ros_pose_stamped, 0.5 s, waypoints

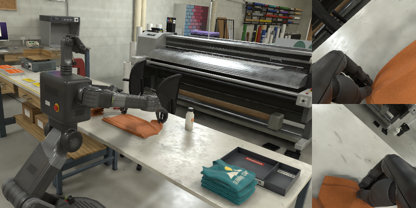R 667 -164 21, 2 0 -100, 100 1 2, 0, tips 13 39 125, 17 53 126, 3 49 126, -12 47 122, -27 49 109. L 589 141 18, 3 0 -100, -100 0 -3, 0, tips 14 -39 124, 23 -50 126, 5 -51 125, -12 -47 122, -28 -49 109. Base. Camera -809 -1375 778, 72 62 -31, 66 -75 6
right_pose: {position: {x: 0.6671, y: -0.1640, z: 0.0207}, orientation: {x: 0.705, y: 0.709, z: 0.007, w: 0.008}}
right_gripper: {position: 0.0000}
right_thumb: {thumb_x: 0.0134, thumb_y: 0.0393, thumb_z: 0.1253}
right_index: {index_x: 0.0171, index_y: 0.0533, index_z: 0.1261}
right_middle: {middle_x: 0.0028, middle_y: 0.0494, middle_z: 0.1264}
right_ring: {ring_x: -0.0124, ring_y: 0.0467, ring_z: 0.1219}
right_little: {little_x: -0.0275, little_y: 0.0488, little_z: 0.1089}
left_pose: {position: {x: 0.5889, y: 0.1415, z: 0.0184}, orientation: {x: -0.707, y: 0.707, z: -0.009, w: 0.011}}
left_gripper: {position: 0.0000}
left_thumb: {thumb_x: 0.0143, thumb_y: -0.0389, thumb_z: 0.1240}
left_index: {index_x: 0.0230, index_y: -0.0497, index_z: 0.1256}
left_middle: {middle_x: 0.0047, middle_y: -0.0505, middle_z: 0.1254}
left_ring: {ring_x: -0.0125, ring_y: -0.0467, ring_z: 0.1216}
left_little: {little_x: -0.0279, little_y: -0.0486, little_z: 0.1094}
base: {forward: 0.0000, left: 0.0000, turn_left: 0.000}

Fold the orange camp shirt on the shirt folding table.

right_pose: {position: {x: 0.6492, y: -0.1654, z: 0.0658}, orientation: {x: 0.703, y: 0.708, z: 0.044, w: 0.044}}
right_thumb: {thumb_x: 0.0189, thumb_y: 0.0713, thumb_z: 0.1107}
right_index: {index_x: 0.0198, index_y: 0.0347, index_z: 0.1183}
right_middle: {middle_x: 0.0047, middle_y: 0.0393, middle_z: 0.1206}
right_ring: {ring_x: -0.0124, ring_y: 0.0466, ring_z: 0.1219}
right_little: {little_x: -0.0270, little_y: 0.0492, little_z: 0.1087}
left_pose: {position: {x: 0.5804, y: 0.1441, z: 0.0391}, orientation: {x: -0.709, y: 0.702, z: -0.043, w: 0.044}}
left_thumb: {thumb_x: 0.0180, thumb_y: -0.0668, thumb_z: 0.1107}
left_index: {index_x: 0.0188, index_y: -0.0327, index_z: 0.1177}
left_middle: {middle_x: 0.0050, middle_y: -0.0419, middle_z: 0.1207}
left_ring: {ring_x: -0.0125, ring_y: -0.0466, ring_z: 0.1216}
left_little: {little_x: -0.0278, little_y: -0.0486, little_z: 0.1094}
base: {forward: 0.0001, left: 0.0000, turn_left: 0.000}
